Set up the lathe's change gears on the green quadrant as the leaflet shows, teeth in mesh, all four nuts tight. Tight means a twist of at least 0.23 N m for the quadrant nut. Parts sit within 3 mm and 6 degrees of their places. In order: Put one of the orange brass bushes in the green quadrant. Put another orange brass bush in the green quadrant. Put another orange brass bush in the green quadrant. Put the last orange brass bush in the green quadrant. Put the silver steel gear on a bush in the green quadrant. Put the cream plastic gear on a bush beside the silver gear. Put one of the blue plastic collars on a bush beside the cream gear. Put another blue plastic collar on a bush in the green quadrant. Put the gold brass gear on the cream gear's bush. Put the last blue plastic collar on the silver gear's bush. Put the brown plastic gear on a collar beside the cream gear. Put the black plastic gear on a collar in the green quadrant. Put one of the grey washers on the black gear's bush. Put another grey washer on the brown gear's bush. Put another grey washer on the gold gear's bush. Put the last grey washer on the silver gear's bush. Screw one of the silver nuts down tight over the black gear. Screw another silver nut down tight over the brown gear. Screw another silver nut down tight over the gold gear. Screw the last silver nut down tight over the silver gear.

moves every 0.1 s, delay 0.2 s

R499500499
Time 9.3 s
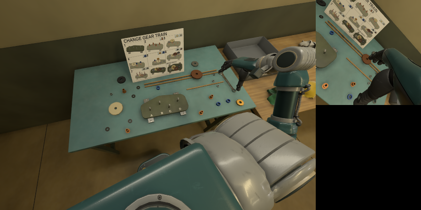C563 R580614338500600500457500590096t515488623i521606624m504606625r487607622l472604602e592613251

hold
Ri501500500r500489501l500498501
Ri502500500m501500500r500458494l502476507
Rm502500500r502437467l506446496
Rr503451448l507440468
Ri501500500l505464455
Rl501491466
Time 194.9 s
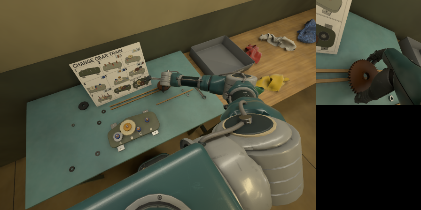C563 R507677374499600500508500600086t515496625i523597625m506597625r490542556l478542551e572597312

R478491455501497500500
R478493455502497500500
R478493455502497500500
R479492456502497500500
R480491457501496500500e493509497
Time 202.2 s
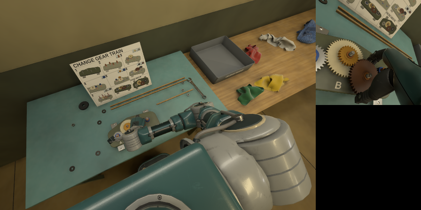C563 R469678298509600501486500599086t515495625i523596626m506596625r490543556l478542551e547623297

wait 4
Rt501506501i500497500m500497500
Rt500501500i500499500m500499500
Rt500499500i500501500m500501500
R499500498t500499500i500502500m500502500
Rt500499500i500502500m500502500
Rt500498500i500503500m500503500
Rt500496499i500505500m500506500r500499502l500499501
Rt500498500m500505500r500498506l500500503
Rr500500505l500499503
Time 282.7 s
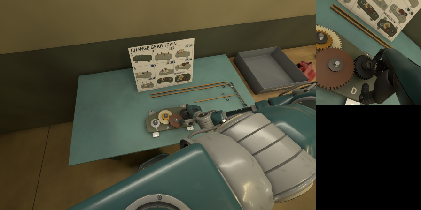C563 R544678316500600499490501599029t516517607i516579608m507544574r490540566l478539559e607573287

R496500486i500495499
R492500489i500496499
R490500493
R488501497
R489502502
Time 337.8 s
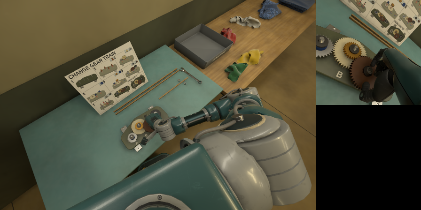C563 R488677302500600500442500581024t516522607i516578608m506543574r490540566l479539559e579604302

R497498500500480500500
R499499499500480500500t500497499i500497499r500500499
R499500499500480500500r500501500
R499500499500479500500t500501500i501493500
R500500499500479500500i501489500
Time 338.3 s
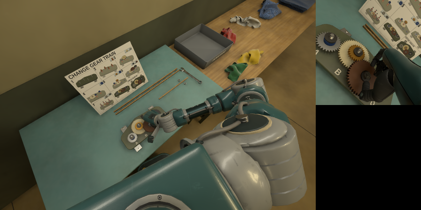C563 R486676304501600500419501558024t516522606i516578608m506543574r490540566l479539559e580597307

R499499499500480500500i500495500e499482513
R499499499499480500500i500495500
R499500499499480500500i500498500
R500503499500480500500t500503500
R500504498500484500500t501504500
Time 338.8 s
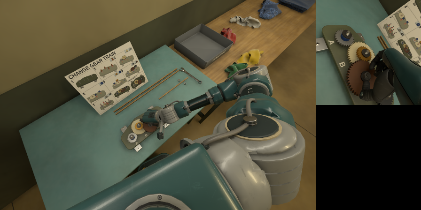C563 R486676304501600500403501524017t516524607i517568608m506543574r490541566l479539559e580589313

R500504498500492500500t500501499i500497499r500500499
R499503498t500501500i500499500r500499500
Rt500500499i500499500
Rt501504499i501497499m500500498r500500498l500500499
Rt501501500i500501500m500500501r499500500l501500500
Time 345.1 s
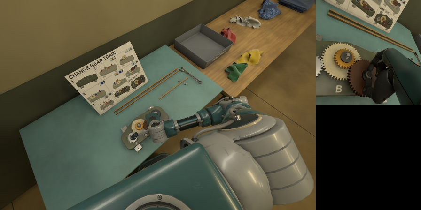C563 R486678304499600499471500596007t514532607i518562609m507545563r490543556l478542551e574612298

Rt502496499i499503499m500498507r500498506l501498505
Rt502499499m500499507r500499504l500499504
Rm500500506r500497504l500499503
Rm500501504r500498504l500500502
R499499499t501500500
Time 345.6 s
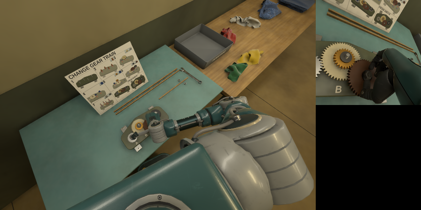C563 R486678304499600499472500596014t516526606i517568608m507543570r490541561l478540555e573612297

R500493500l500500502
R501486502m500500501r500501502
R508485511501502500500l500500502
R516490525501504500500
R523497537500507499500l501500501
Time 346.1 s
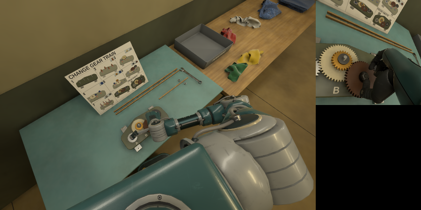C563 R487674305499600499472500596014t517527606i517567608m507544574r490540565l478540558e574611298

R526502544500510499500e517478509
R528504547500513500500l501499501e515479508
R528503548500514500500e513482506
R528503548500515500500e509485505
R528503548501516500500e506488505
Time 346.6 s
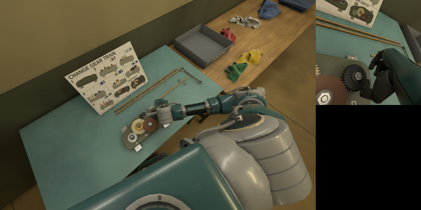C563 R500674326500600499489501599014t517527606i517567608m507544574r490540566l479539560e581601301

R529505548501517500500
R529506547500517500500
R528505547500518499500
R527505546501518499500
R526505545501517499500
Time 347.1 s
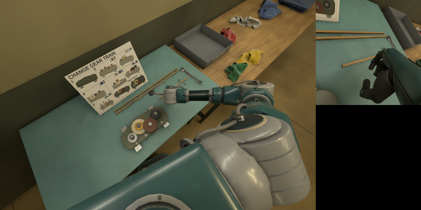C563 R515677352499600499518501598014t517527606i517567608m507544574r490540566l479539560e584596304

R528505546501516500500e490499509
R529505546501515500500e488499511
R529504546501515500500
R527506545500513499500
R527510544500511499500
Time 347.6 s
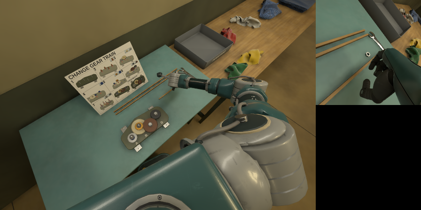C563 R530680377500600500546500589014t517527606i517567608m507544574r490540566l479539560e579596308

R521516535501508500500
R513521521501505500500
R506518508501502499500
hold
hold
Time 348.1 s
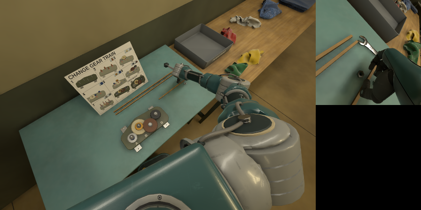C563 R540687394500600499560501580014t517527606i517567608m507544574r490540566l479539560e568600312

hold
hold
R497503500
R494507502
R493509502
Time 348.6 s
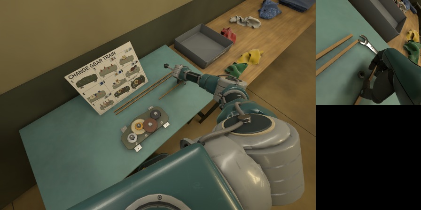C563 R541690395501600500560500580014t517527606i517567608m507544574r490540566l479539560e566602312

R495508501
R498506499
R500503498
hold
R500500498
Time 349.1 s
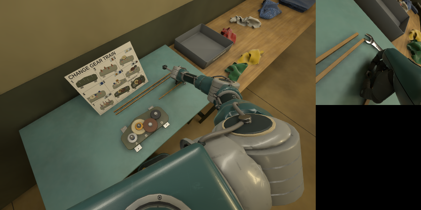C563 R539694396501600500560500580014t517527606i518567608m507544574r490540566l479539560e561604313

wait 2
Rt500503500i500497500
Rt500505500i500496500
Ri500496500
R499500499i500496501
Rt500502500i500496501
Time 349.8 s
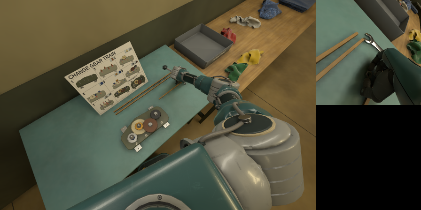C563 R539694396501600500560500580009t517530606i518564607m507544574r490540566l479539560e561604313

Ri500496500
Rt500499499i500499499
Rt501502498i501497498m500500497r500500498l500500498
Rr500500497
Rt500504499i500496499m500500497r500500497l501500497
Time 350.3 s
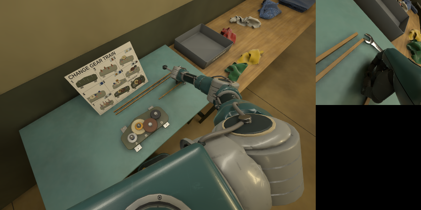C563 R539694396501600500560500580007t517531606i518561607m507544574r490540566l479539560e561604313

Ri500496499m500500497r500500497
R500498498m500500497r500500497l501501497
R500494498t500503499i501495499m500500497r500500497
R499487497m500500497r500500497l500500498
R497479494500499500500t500504499m500500497r500500497l500500498
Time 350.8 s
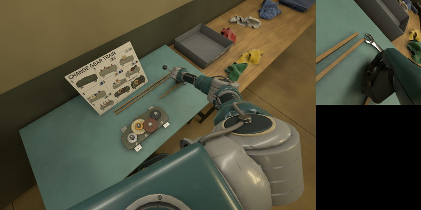C563 R539694396501600500560500580005t518532606i518561607m507544569r490540561l479539555e561604313

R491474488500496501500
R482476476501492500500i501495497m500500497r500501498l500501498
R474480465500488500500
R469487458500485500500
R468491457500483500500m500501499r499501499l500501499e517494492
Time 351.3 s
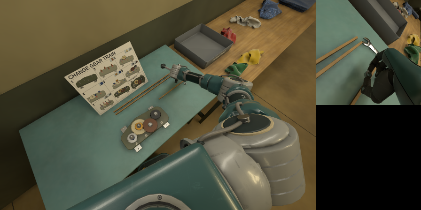C563 R533683389500600501553499585005t518532606i518561608m507544564r491540557l479540552e570600311

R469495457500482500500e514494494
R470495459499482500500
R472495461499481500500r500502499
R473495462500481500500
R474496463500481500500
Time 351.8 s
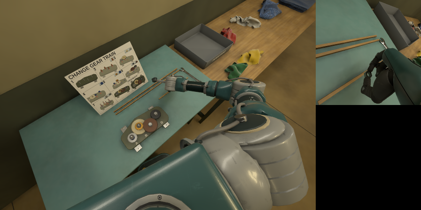C563 R518679368500600501525499597005t518532606i518561608m507545563r490541556l478541551e579598307

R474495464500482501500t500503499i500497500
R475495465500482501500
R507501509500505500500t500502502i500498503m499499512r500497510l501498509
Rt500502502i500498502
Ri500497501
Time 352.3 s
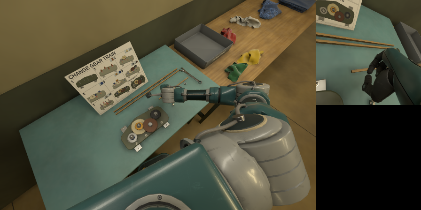C563 R505677351500600501494499600000t518537605i519555606m507544563r490543556l478541551e582598304

Rt499504500i500497500
R499498498t500500499i500499500r500500501
R503500495i500500499
R511503489500498500500t500495500i499505499
R521506481500494500500t500490501i499511500
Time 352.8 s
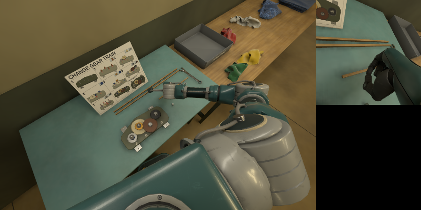C563 R510678357500600501506499600000t518539606i519553608m506543574r490540566l479539560e581598305

R529509474500491500500t499489500i498513500e526480489
R532511471500489500500t500492500i499509500
R530513473500490500500
R524515478499492500500
R513517486500495500500
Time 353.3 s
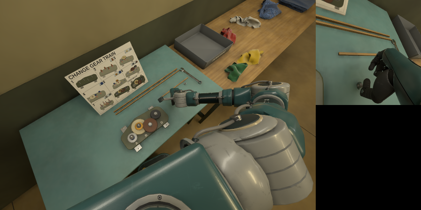C563 R523683347500600501492499600012t517528606i517566608m506544575r490540566l479539560e591592300

R505517493500498500500
R500514497
R498509499
R497505497
R496501496
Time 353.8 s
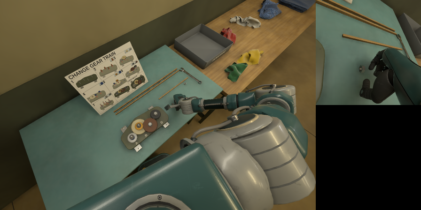C563 R528690342500600500486500599013t518527606i517567608m506544575r490540566l479539560e594591296

R495499495
R494499495
R494499495
R495499496
R496499496
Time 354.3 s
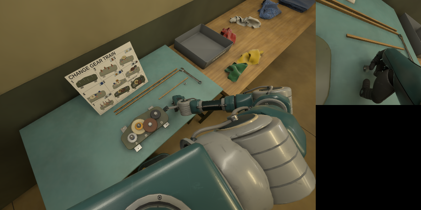C563 R526692341500600500486500599013t518527606i517567608m506544575r490540566l479539560e593593296

R496498495
R496496496
R497495498
R497495503
R497496506
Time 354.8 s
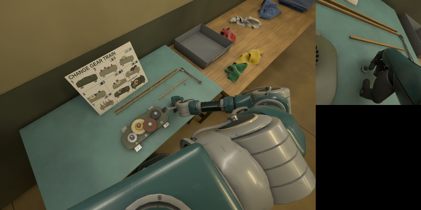C563 R524691339500600500486500599013t518527606i517567608m506544575r490540566l479539560e593594296

R496497508
R496499506
R497499503
hold
R500499499
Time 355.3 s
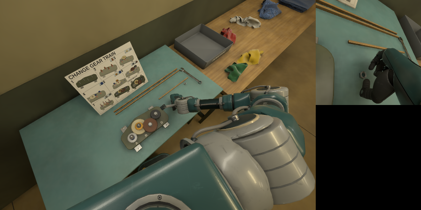C563 R522689342500600500486500599013t518527606i517567608m506544575r490540566l479539560e592594297

hold
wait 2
R498504498500502500500
R496509498500506500500
R496511498
R498510498500503500500
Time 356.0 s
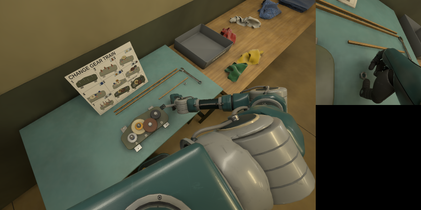C563 R522691342500600500488500599013t518527606i517567608m506544575r490540566l479539560e591595297

R500507498
R500503499
hold
hold
Rt500505500i500496501
hold
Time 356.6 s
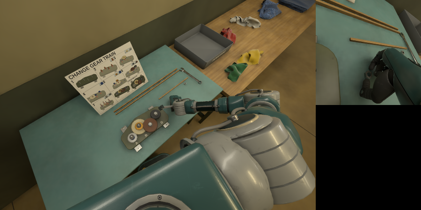C563 R521694342500600500492500600013t518527606i518567607m506544575r490540566l479539560e589599296

R499501498i500495500
Rt500502500i501495500
Ri501495500
Rt500499500i500499500
Rt500500499i500499499m500500499r500500499l500500499
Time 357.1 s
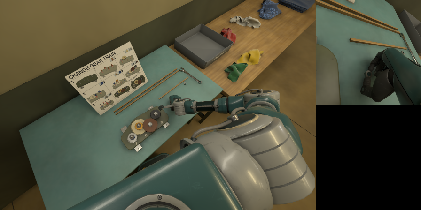C563 R521694342500600500493500600006t518532607i518562608m506543574r490540566l479539560e589599296

R500501498t500503498i500497498m501500497r500500497l500500497
R500500498
R500500498t501504499i501496499m500500497r500500497l501500497
Ri501495499m500500497r500500497
Rt500503499m500500497r500500497l501500498
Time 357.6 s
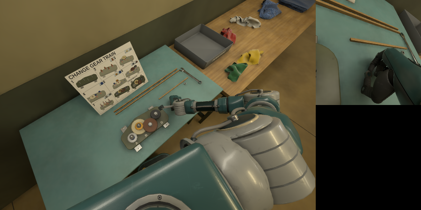C563 R521694342500600500492500600005t518532606i518561607m507544572r490540564l479539557e589599296

Rt500504499m500500497r500500497l500500498
Rm500500497r500500497l500500498
hold
Rt500504498m500500497r500501498l500501498
hold
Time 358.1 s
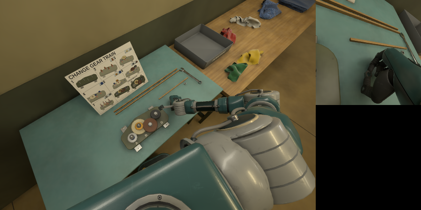C563 R521694342500600500493500600005t518532606i518560608m506544567r490540559l479539554e589599296

R499498499
R499494498m500501498r499501499l500501499
R498487498500499500500
R497478498500498500500
R492471494500496500500r500502499l500501499
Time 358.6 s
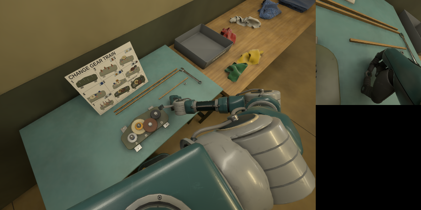C563 R521693342500600500492500600005t518533606i518561608m506544563r490541557l479541552e589598296

R482467485500493500500
R472467478500489500500
R466472472500485500500
R463479469500483499500e494502506
R461486470500483500500e489507507
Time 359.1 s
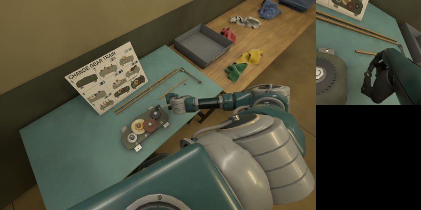C563 R513678335500600500480500598005t518533606i518561608m506545563r490543556l478542551e592593298

R460490471500482500500
R461493471500482500500
R461495469500482500500
R460498467500483500500
R458500466500484501500e475519505
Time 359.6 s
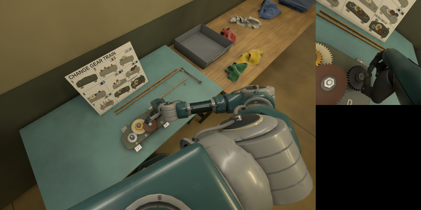C563 R493672320501600500450500586005t518533606i518561608m506545563r490543556l478542551e586598300

R458501468500486501500e472519505
R463503472500488500500e473518503
R472507478500493500500e478516499
R482508485500497500500
R492505492
